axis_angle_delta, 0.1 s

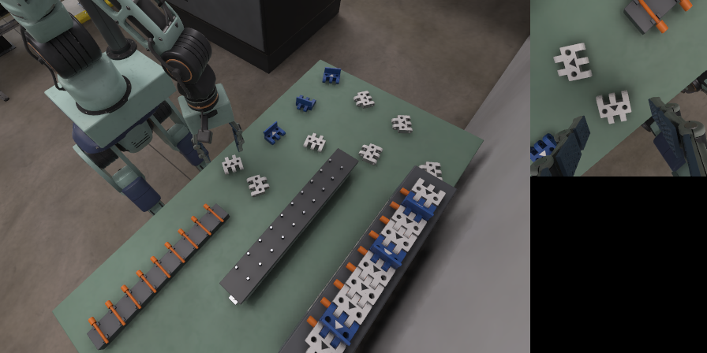R 369 97 123, 0 -1 -100, -46 -89 1, 76. Base. Camera 744 -93 708, -36 30 -88, 75 66 -8

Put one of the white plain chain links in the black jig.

position: -1.0 1.4 -3.9; rotation: 0.16 0.01 -0.99 3.0
base: 0.0 0.0 0.0
